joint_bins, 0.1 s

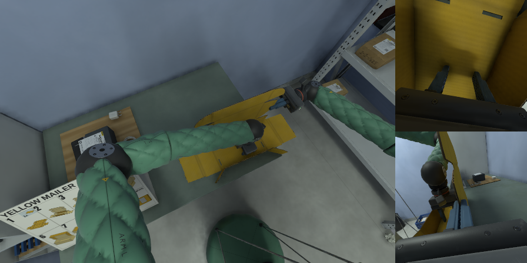R joints 4 43 -18 89 -45 75 -99, 636 -322 959, 5 100 0, 100 -5 -1, 2. L joints 67 10 -114 95 63 -66 3, 560 -155 815, 0 0 -100, -100 5 0, 50. Torso joints 915. Base. Camera 393 127 1655, 37 -14 -92, -43 -90 -3

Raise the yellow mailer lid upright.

126 128 129 130 128 127 127 1 128 128 128 128 128 128 128 115 128 128 128 128
